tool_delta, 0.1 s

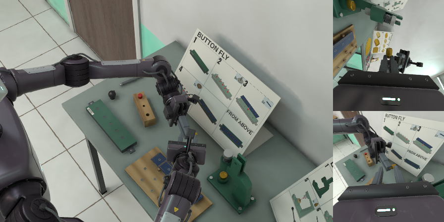R 70 1144 741, 10 51 86, 99 0 -11, 30. L 71 1185 784, 31 1 -95, 21 -98 6, 6. Base. Camera 1388, 0 80 59, 100 0 0

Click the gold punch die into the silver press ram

R485500506500505500500 L500500501499500448494
